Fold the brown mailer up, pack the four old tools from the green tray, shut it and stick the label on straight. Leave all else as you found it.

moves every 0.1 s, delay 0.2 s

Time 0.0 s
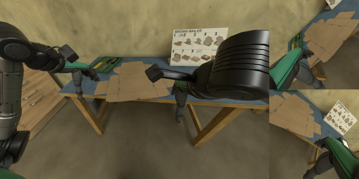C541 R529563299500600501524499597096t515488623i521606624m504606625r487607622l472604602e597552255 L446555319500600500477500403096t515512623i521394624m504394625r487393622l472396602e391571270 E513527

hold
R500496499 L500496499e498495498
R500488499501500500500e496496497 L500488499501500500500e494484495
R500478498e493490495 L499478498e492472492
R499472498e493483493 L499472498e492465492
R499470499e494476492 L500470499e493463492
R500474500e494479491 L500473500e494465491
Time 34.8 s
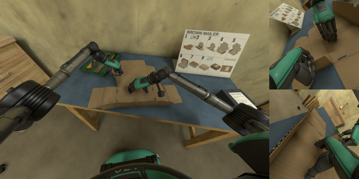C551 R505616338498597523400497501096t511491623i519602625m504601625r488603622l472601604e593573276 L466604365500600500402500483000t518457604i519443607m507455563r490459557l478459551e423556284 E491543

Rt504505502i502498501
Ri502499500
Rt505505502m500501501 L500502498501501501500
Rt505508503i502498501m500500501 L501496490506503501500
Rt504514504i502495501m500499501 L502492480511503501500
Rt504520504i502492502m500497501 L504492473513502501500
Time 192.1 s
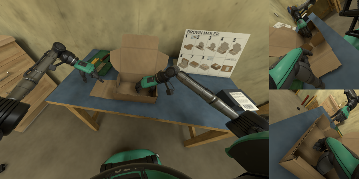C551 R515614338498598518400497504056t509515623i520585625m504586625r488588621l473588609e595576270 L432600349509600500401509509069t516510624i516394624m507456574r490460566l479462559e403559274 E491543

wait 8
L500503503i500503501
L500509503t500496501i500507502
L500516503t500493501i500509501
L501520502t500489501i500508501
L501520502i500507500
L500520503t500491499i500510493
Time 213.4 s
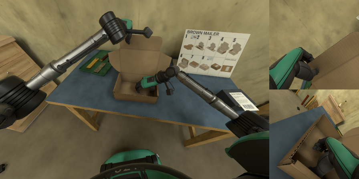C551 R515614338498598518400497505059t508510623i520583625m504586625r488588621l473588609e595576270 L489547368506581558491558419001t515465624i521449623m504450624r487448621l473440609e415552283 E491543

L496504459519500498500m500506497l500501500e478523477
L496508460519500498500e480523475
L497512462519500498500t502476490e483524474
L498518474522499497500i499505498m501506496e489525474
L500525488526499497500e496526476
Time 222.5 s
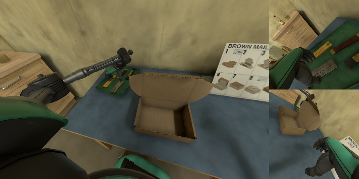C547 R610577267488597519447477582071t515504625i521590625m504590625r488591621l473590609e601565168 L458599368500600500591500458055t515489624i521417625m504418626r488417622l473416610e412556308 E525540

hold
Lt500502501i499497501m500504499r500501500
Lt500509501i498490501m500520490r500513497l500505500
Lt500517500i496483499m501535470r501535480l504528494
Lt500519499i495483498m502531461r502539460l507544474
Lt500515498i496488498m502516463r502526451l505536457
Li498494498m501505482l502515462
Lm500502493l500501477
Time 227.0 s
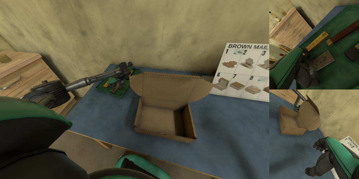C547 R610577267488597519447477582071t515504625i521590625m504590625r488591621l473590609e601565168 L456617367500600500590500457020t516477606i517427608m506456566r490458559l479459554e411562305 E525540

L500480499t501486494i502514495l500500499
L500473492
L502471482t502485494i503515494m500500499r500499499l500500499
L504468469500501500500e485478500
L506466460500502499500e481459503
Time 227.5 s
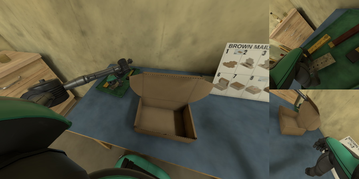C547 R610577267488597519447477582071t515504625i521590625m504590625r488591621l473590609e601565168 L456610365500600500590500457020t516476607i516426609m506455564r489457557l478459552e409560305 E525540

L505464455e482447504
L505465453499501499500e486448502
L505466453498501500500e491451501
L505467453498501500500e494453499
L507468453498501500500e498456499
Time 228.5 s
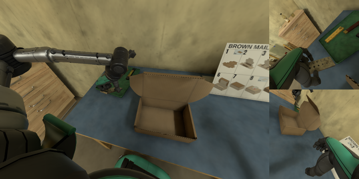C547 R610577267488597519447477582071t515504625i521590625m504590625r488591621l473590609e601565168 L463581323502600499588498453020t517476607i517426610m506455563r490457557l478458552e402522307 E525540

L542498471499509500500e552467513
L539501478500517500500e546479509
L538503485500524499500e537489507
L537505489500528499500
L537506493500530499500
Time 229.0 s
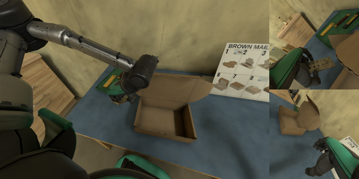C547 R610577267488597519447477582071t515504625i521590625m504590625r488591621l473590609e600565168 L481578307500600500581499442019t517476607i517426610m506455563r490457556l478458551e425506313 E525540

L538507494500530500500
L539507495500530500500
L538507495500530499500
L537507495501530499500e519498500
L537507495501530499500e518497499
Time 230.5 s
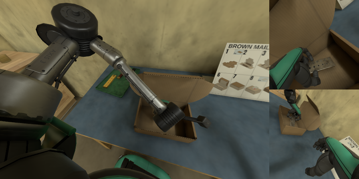C547 R610577267488597519447477582071t515504625i521590625m504590625r488591621l473590609e601565168 L523606300500600500478500402019t517476607i517426610m506455562r490457556l478458551e458516317 E525540

L500513500
hold
Lt500484493i501514496
hold
hold
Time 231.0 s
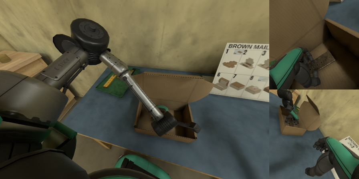C547 R610577267488597519447477582071t515504625i521590625m504590625r488591621l473590609e601565168 L524617301501600501478501402020t516477606i516427608m506455562r490457556l478458551e461522318 E525540

Lt500491497i501508499
L499499500t500499500i500501500
L499486499t500501500i500499500
L499470499t500502500i500498500
L499453498t500505500i500496500m500501502r500501502l500500501e487471496
L498445497500499501500t499510505i499491505m500501506r500502503
L492445501500494500500t499509505i499493505r500503504l501502505
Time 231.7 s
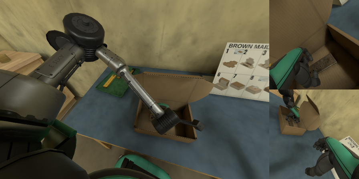C547 R610577267487597519447477582071t515504625i521590625m504590625r488591621l473590609e601565168 L523609300501600500478500402022t516478607i516425608m506455563r490457556l478458551e459519318 E525540

L483453508499487500500t499507504m500500506r500501506l501501503
L468465514499475500500t500503502m500500506r500500504l501503504e471483497
L456476517499464501500m500500505r500500502l501502503e472489498
L449482518499458501500r500500502l501501503e470494498
L447484519498458501500r500500502e465498497
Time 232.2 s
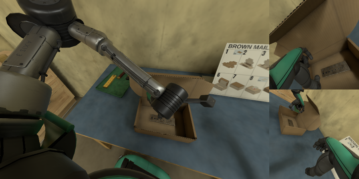C547 R610577267487597519447477582071t515504625i521590625m504590625r488591621l473590609e601565168 L515587303501600500502500400036t515488612i515418613m506456572r490459563l479461556e448507316 E525540

L446487522499460501500m500500501r500500502e460501496
L446492527499463501500r500500502l500499501e457505494
L444500534500470502500e452509491
L444507542501478502500t500500499i500501499
L445513547501483502500
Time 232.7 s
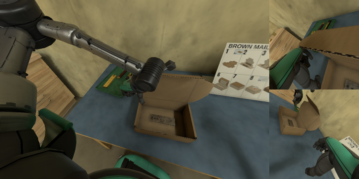C547 R610577267488597519447477582071t515504625i521590625m504590625r488591621l473590609e601565168 L489580314502600499563497423036t515488612i515418613m506456574r490459566l479461559e429506314 E525540

L449515552501485502500i500501500
L454518556501487502500t500499499i500500499e473515489
L458520560501489502500e483513493
L461520562501490501500t500496500i500504499m500500499r500500499e489511496
L462521562501490501500t500498497i500502497m499500500r500501500e494516501
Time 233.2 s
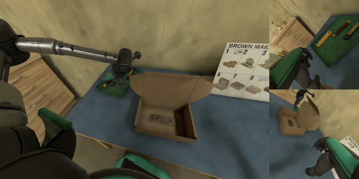C547 R610577267488597519447477582071t515504625i521590625m504590625r488591621l473590609e601565168 L465587338501600499582499442034t515488611i515419612m506456574r490459566l479461559e407515308 E525540

L462521562501490501500t500496500i500504499m500500499r500500499
L462521562501490501500t500500498i500500497m500500501r500501500
L463520563502490501500t500499500i500502499m501500500r500500499
L465519558502491501500t501494499i501506498m500500498r500500498l500500498
L476512538502494501500t501500500i500501499m500500499r500499500l500501500
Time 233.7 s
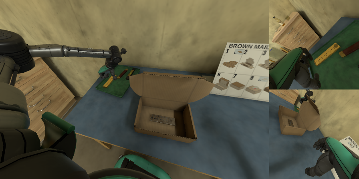C547 R610577267488597519447477582071t515504625i521590625m504590625r488591621l473590609e601565168 L446597369500600498590499457029t515484609i516422609m506456574r490460566l479461559e405521308 E525540

Lt501502498i500497499m500500501r500500501l500500501
Lt500504498
L500500500501500500500m500500501
hold
hold
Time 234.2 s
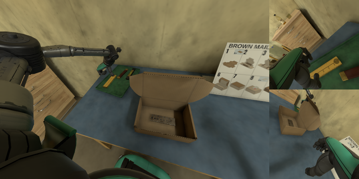C547 R610577267488597519447477582071t515504625i521590625m504590625r488591621l473590609e601565168 L439601382500600500593500464030t516484607i516422608m506456574r490460566l478461560e411524312 E525540

L501515500e501510501
L502529499e504517503
L501533498
L501525499
L501519500
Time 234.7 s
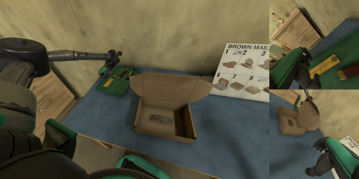C547 R610577267488597519447477582071t515504625i521590625m504590625r488591621l473590609e601565168 L439609382500600500593500464030t516485607i516421608m506456574r490460566l478461560e411528313 E525540

L500517499
L500510499
L500504500
hold
hold
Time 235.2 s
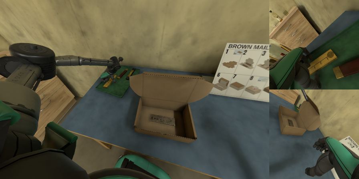C547 R610577267488597519447477582071t515504625i521590625m504590625r488591621l473590609e601565168 L440617382500600500593500464031t516485607i516421608m506456574r490460566l478461560e414532314 E525540

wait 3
L499499498
L498498497
L498498497
hold
L500499500
hold
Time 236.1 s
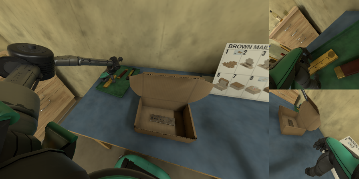C547 R610577267488597519447477582071t515504625i521590625m504590625r488591621l473590609e601565168 L439617381500600500593500464031t516485607i516421608m506456574r490460566l478461560e413532314 E525540

hold
L500500500
L500501500
L500502500
L500502500
L500502500
L500502499
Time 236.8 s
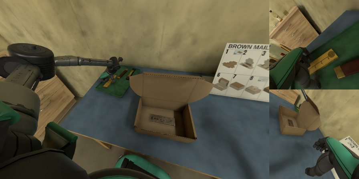C547 R610577267488597519447477582071t515504625i521590625m504590625r488591621l473590609e601565168 L439617381500600500593500464031t516485607i516421608m506456574r490460566l478461560e413532314 E525540

L500502499t500496499i500505500
Lt501495499
Li501505500
Lt501496500i501505500
L500500500t500497500i500505500
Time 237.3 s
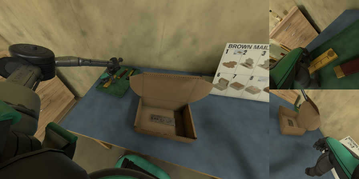C547 R610577267488597519447477582071t515504625i521590625m504590625r488591621l473590609e601565168 L439618381500600500593500464025t516481606i516426608m506456574r490460566l478461560e413533314 E525540

Li500505500
Lt500498500i500505500
Lt500501500i500501500
L500501500t500497499i501505498m500500499r500500499l501500499
L500502500t501491497i502510495m500500497r500500497l501500497
L500502500t501487496i502514494
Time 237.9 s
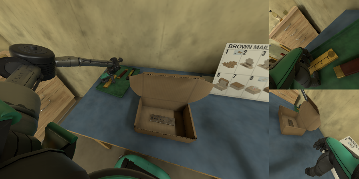C547 R610577267488597519447477582071t515504625i521590625m504590625r488591621l473590609e601565168 L439618381500600500593500464019t517478607i517432608m506456574r490460566l478461560e413533314 E525540

L500502500i502513494m500500497r500500497l501500497
Lt502486496i503515494m500500497r500500497l501500497
L499503500m500500497
Lm500500497r500500497l500500498
L499502500
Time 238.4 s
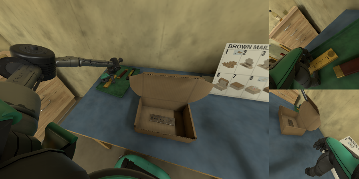C547 R610577267488597519447477582071t515504625i521590625m504590625r488591621l473590609e601565168 L439618381500600500593500464017t517477606i517432608m506456570r490460562l479461556e413533314 E525540

Lt501486495m500500497r500499497l500500498
hold
Lm500500497l500499498
hold
Lm500499498r499499499
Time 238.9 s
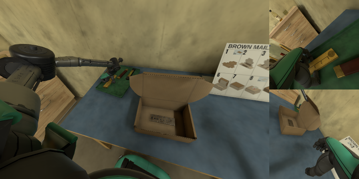C547 R610577267488597519447477582071t515504625i521590625m504590625r488591621l473590609e601565168 L439618381500600500593500464017t517476607i518432608m506456566r490460558l479461553e413533314 E525540

L500499500
L500490500m500499499r500499499l500499499
L500478499
L506469484
L515466463i502515493r500498499
L522468446
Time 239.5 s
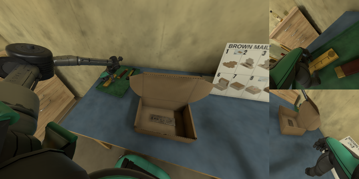C547 R610577267488597519447477582071t515504625i521590625m504590625r488591621l473590609e601565168 L439614381500600500593500464017t517476607i518432608m506455563r490458556l478459551e412531313 E525540

L525470439e482489488
L526472436499501500500e486490490
L527472436e491491493
L527472435e496493497
L527471435499500499500e501491500
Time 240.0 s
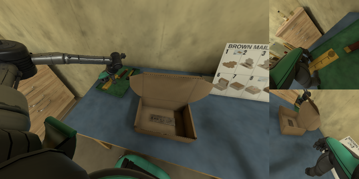C547 R610577267488597519447477582071t515504625i521590625m504590625r488591621l473590609e601565168 L449599356500600501593501463017t517476607i518432608m506455563r490457556l478459551e402526307 E525540

L527473435e509492505
L528472438e517481509
Re500496499 L530476444499502500500e528470512
L532480453499504499500e535460511
L535486460498507499500e545449506
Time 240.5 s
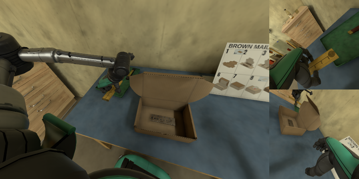C547 R610577267488597519447477582071t515504625i521590625m504590625r488591621l473590609e601565168 L462585324500600502593500462017t517476607i518432608m506455563r490457556l478459551e404521308 E525540

L542490469498516499500e553449502
L549497477499526500500e555464504
L552504484499535500500e550484506
L553509489499540500500e543495506
L553510492499543500500e537497503
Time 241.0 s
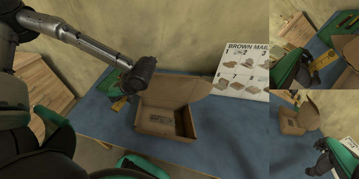C547 R610577267488597519447477582071t515504625i521590625m504590625r488591621l473590609e601565168 L481579306501600502582500443017t517476607i518432608m506455563r490457556l478459551e427500311 E525540

L553511493499544500500e531502503
L554510493500544500500e525507505
L553511492500543499500
L548515493500540499500
L540522493500535499500
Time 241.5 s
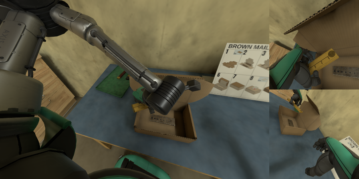C547 R610577267488597519447477582071t515504625i521590625m504590625r488591621l473590609e601565168 L506584302500600500525500403017t517476607i518432608m506455563r490457556l478459551e446500313 E525540

L526537495500522499500e520516505
L513549496
L504554499500502499500
L501551502
L500540503e515523502
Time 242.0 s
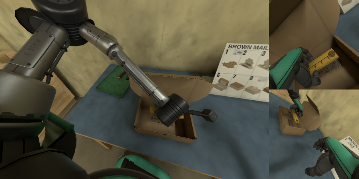C547 R610577267488597519447477582071t515504625i521590625m504590625r488591621l473590609e601565168 L523598300499600500478500402017t517476607i518432608m506455563r490457556l478459551e457507315 E525540

L500527501
L500513500
L500505499
hold
hold
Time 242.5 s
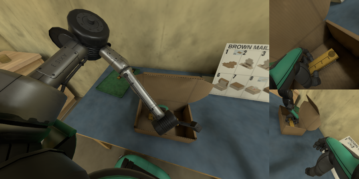C547 R610577267488597519447477582071t515504625i521590625m504590625r488591621l473590609e601565168 L524616300500600500478500402017t517476607i518432608m506455563r490457556l478459551e463518317 E525540

L500500500t501490496i501512495
L500499500t500496499i500504499
L500488500t500501500i500499500
L500473499
L499455498t499502500i500498500e484473497
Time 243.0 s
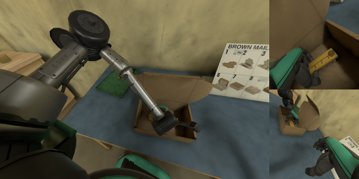C547 R610577267488597519447477582071t515504625i521590625m504590625r488591621l473590609e601565168 L524616300500600500478500402017t518476607i517432609m506455563r490457556l478459551e463518317 E525540

L497445497500499500500t499503500i500498500e480467494
L491445501500493500500t499506500i500493500m500500502r500501501l500501501e476469494
L483455507500485500500t499508502i499491500m500501505r500501502l501502503e475476495
L471467513500473500500t499505501i498493500m500502507r500502506l501502505e477483496
L461478515500464500500m500501507r500501504
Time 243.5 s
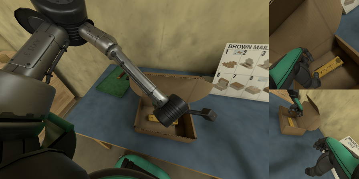C547 R610577267487597519447477582071t515504625i521590625m504590625r488591621l473590609e601565168 L521593300501600500484500401026t517482607i517426609m506455564r490457556l478459551e455506315 E525540

L455484517500458500500m500500506r500501507
L453486519500457500500r500501505l500499503
L451489524500462500500m500500502r500501503e465500498
L449492530501468499500m500500501r500500502l500500502e455501495
L446497539502477498500l500500501e443506491
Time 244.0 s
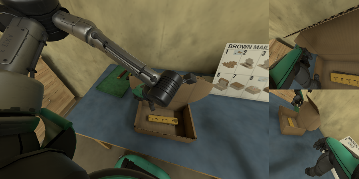C547 R610577267487597519447477582071t515504625i521590625m504590625r488591621l473590609e601565168 L501582308502600501545500411031t516486608i516421609m506456573r491460565l479460557e442502314 E525540

L444502546503485498500e434514487
L444504551503489497500l500500501e433519481
L446506553503490497500t500499499e441526479
L458509556503490498500e458530486
L473512559503490499500e482525497
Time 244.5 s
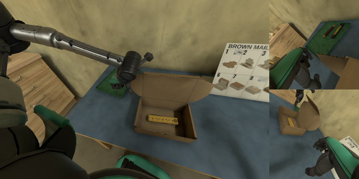C547 R610577267487597519447477582071t515504625i521590625m504590625r488591621l473590609e601565168 L476582329507600505571498429031t516486608i516421609m506456574r491459566l478460559e413506309 E525540

L492516563503490500500t500497500i500504499r500500499e513512512
L508519567503490500500t500498499i500502499r499500500e534504522
L518521569502490500500t500498500i500503500r500500499e549501527
L521523570502490500500t501492498i501507498m500500497r500500497l501500498e556508526
L521522570502490500500t500499499i500502499m500500501r500501500l501501500e559513523
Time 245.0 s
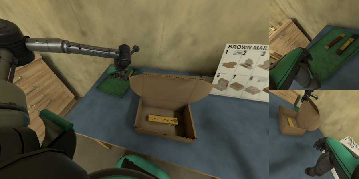C547 R610577267488597519447477582071t515504625i521590625m504590625r488591621l473590609e601565168 L469589360508599509582499442027t516483607i516423608m506456574r490459566l478460559e409516310 E525540

L520522567502490500500t500499500m500500501r500500501
L518517559502491500500i500498501r500500502
L515516549502493500500
L513513543502494500500
L509510529
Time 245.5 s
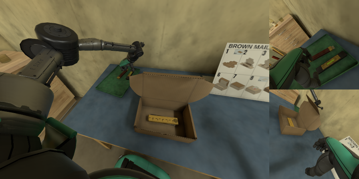C547 R610577267488597519447477582071t515504625i521590625m504590625r488591621l473590609e601565167 L479598392506599511590499457023t516480607i516426607m506456574r490460566l479461559e437523320 E525540

L505506513
hold
L500500500
hold
L500504501501499500500t500502500i499499500
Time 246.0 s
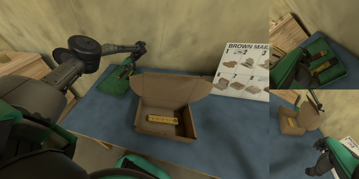C547 R610577267488597519447477582071t515504625i521590625m504590625r488591621l473590609e601565168 L482602402506599512592499461023t516480607i517426608m506456574r490460566l479461559e453532320 E525540

L498518501
L496529500501498501500i500499500
L496529500
L499522500
L500518500
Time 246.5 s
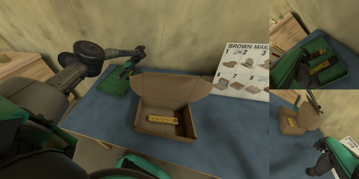C547 R610577267488597519447477582071t515504625i521590625m504590625r488591621l473590609e601565168 L481609402505599513593501463025t516482607i516425608m506456574r490460566l479461559e454536320 E525540

L500516500
L500510500
hold
hold
hold
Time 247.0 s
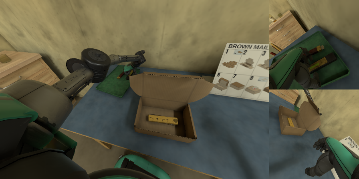C547 R610577267488597519447477582071t515504625i521590625m504590625r488591621l473590609e601565168 L481616403505599514593500463026t516482607i516425608m506456574r490460566l479461559e457542319 E525540

Lt500499500
L501503499
L501502499
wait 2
Lt500501500
Lt500498500i500504500
Lt501497500i501505500
Li501505500
Lt500498500i500505500
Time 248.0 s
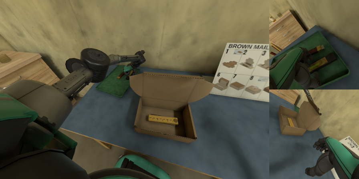C547 R610577267488597519447477582071t515504625i521590625m504590625r488591621l473590609e601565168 L481616403506599514593500463023t516480607i516426608m506456574r490460566l479461559e457542319 E525540

Lt500498500i500505500
Lt500498500i500505500
Lt501498500i501505500
Lt501497500i501505500
Lt500499500i500501500
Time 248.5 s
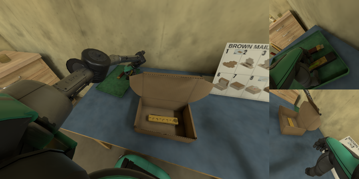C547 R610577267488597519447477582071t515504625i521590625m504590625r488591621l473590609e601565168 L481617402505599514593501463014t517475606i517434608m506456574r490460566l479461559e457542319 E525540

L500501500t500495498i501505497m500500498r500500499l500499499
L500502500t501490496i502510494m500500497r500500497l500500498
L499503500t501487495i503513493m500500497l501500497
L499503500i502513493m500500497r500500497l501500497
Lt501486494i502515493m500500497r500500497
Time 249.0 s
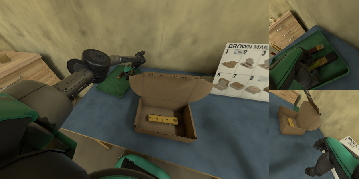C547 R610577267488597519447477582071t515504625i521590625m504590625r488591621l473590609e601565168 L481617402505599514593501463011t518473606i518436608m506456572r490460564l479461558e458542319 E525540

Lm500500497r500500497l500500498
Lm500500497r500500497l500500498
hold
Lm500500497r500499497l500499498
hold
Lm500500497l500499498
